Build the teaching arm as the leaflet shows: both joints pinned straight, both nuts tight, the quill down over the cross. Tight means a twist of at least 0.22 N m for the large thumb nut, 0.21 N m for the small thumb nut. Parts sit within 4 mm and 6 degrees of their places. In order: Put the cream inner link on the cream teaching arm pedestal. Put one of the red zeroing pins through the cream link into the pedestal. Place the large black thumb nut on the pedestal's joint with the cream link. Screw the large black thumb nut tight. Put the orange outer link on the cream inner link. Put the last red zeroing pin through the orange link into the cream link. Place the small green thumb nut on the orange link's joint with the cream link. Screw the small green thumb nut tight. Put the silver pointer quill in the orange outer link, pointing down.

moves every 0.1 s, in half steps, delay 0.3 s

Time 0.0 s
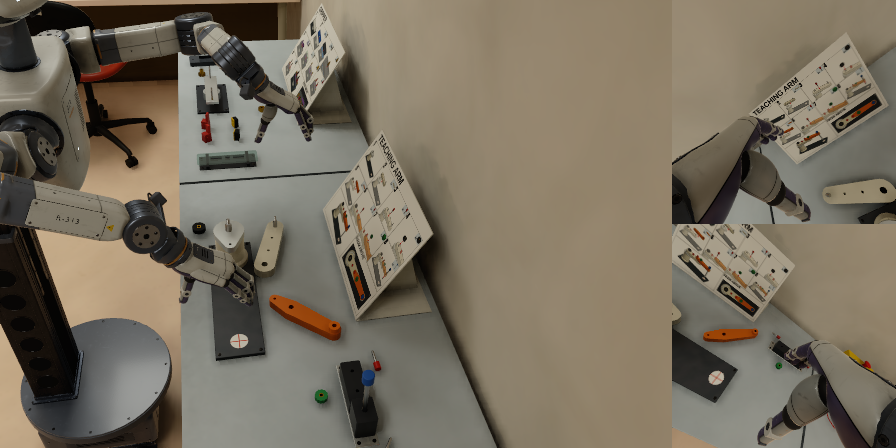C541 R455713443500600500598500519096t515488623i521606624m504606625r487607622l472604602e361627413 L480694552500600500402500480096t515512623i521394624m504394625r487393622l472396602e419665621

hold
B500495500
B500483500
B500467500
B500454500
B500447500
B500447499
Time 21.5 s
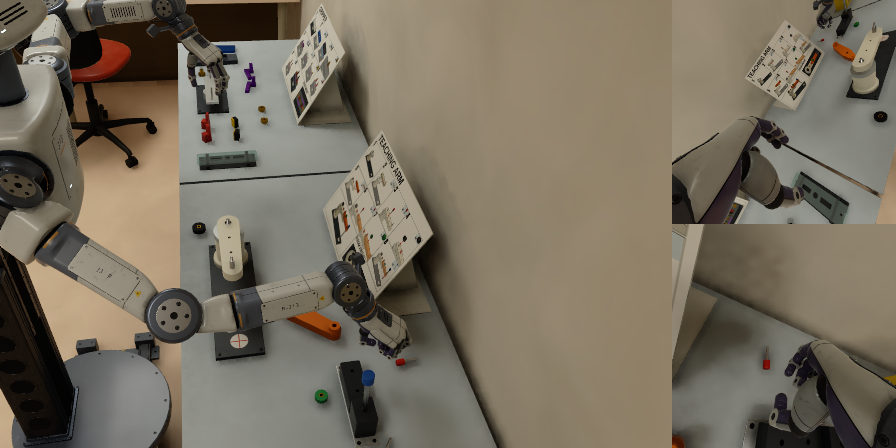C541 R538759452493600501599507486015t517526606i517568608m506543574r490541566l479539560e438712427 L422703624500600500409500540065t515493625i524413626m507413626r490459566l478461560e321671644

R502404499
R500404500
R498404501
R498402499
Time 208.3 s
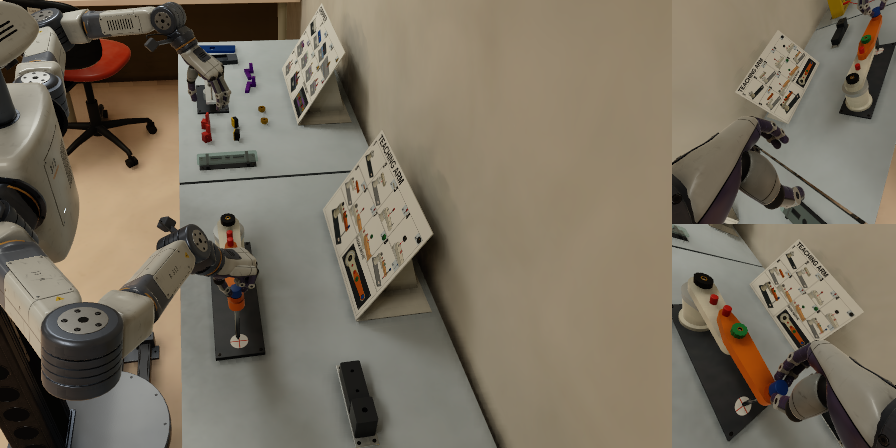C541 R460733466500600504575497566015t515531625i524560625m505560625r490543556l478542551e427661369 L426703604500600500409500540065t515493625i524413626m507413626r490459566l478461560e325671624

R506500500t500499500i500499500m500499500
Rt500498500i500502500m500502500
Rt500497500i500505500m500505500
Rt500492499i500512500m500511500r500499502l500499501
Rt500479499i500522501m500520501r501497503l500499504
Rt500474499i500524501m500522501r500498506l500499503
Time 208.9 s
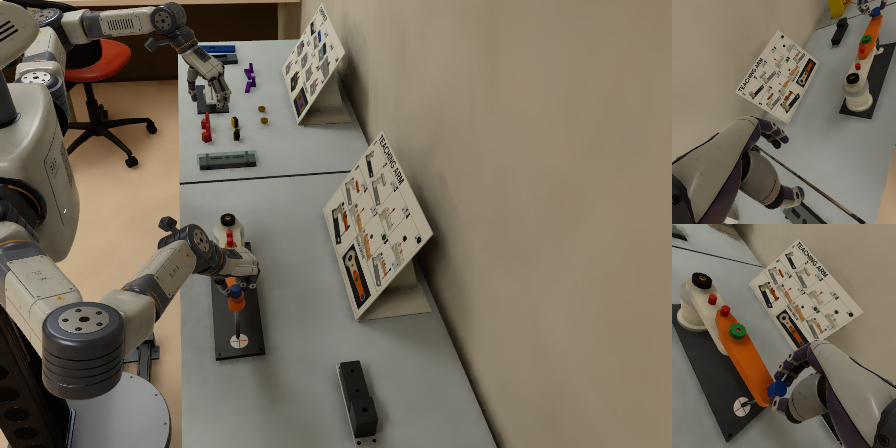C541 R460733467501600504575497566020t516527625i524562625m505561625r490543556l478542551e427661369 L426703604500600500409500540065t515493625i524413626m507413626r490459566l478461560e325671624

Rt500484500m501518500r500499504l501499505
hold
Rt500501500r500500502l500499504
Rr500500502l500500502
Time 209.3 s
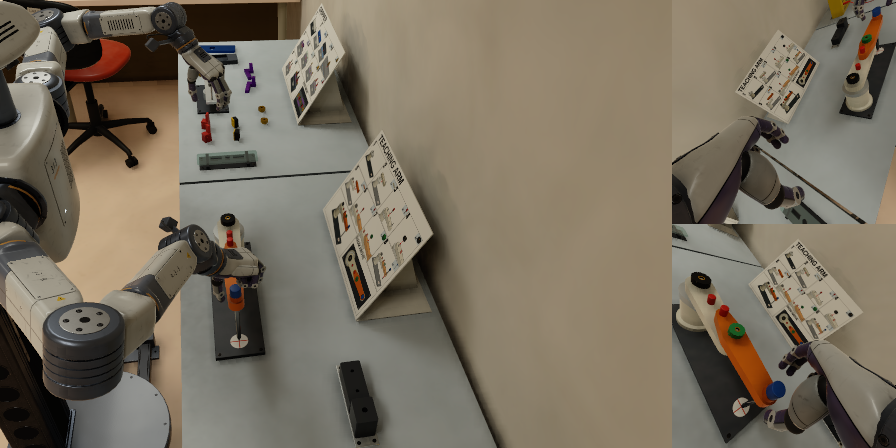C541 R461733467501600504575496566067t515504624i524586626m505584626r490540561l478540555e427661369 L426703604500600500409500540065t515493625i524413626m507413626r490459566l478461560e325671624

R500498500r500500502l500500502
R500484500r500500502
R500458500r500500502
R499432496
R502414491r500500501
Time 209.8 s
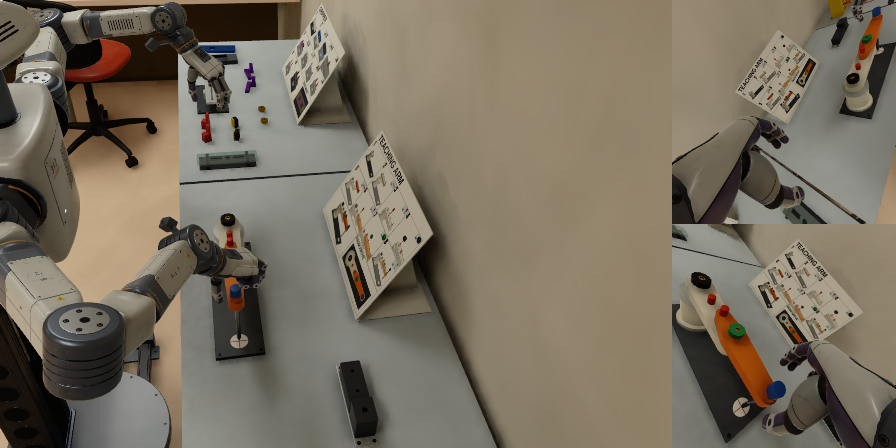C541 R461733467501600504575497566073t515503624i524590626m506591626r490540564l478539559e427661369 L426703604500600500409500540065t515493625i524413626m507413626r490459566l478461560e325671624

R502414470e454472472
R504426443
R504444420
R506460405
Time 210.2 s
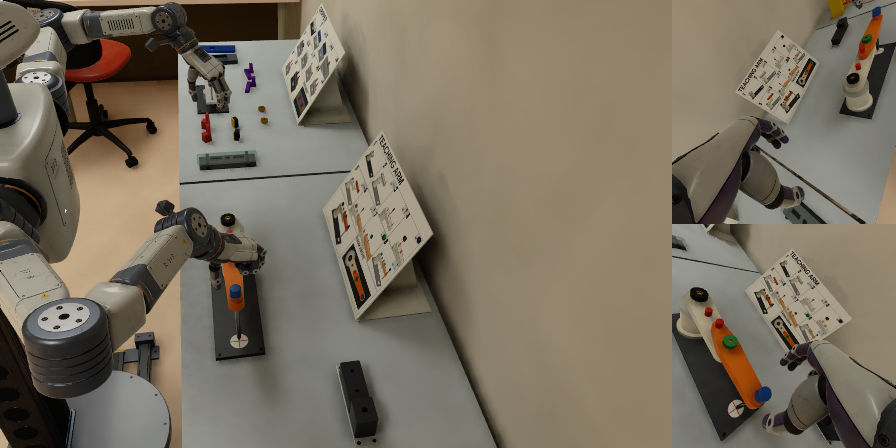C541 R461720466501600504575496566073t515503624i524590626m506591626r490540566l478539560e423656367 L426703604500600500409500540065t515493625i524413626m507413626r490459566l478461560e325671624

R508468398
R508468398
R506476421
R504490463
